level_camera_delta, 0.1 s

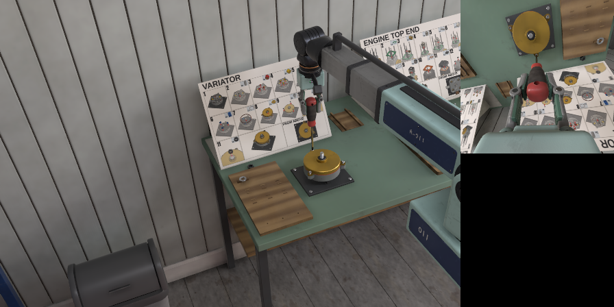R 154 901 1341, 0 100 0, -99 0 -14, 31. Base. Camera 1120, -7 62 78, 99 11 0

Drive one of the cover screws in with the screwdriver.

R500503503500577500491 B500500500
